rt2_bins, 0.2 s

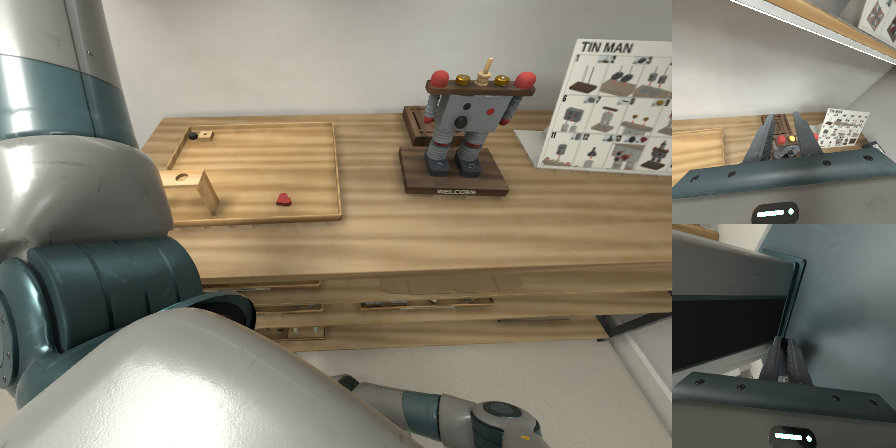R 12 0 328, -69 -30 -66, 66 9 -74, 13. L 587 265 1279, 87 10 -48, 35 -81 46, 35. Base. Head 36 51. Camera 115 47 1264, 51 37 -78, 59 -81 0

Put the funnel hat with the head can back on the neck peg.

0 139 128 137 132 128 127 241 128 128 128 128 128 128 185 128 128 128 128 128
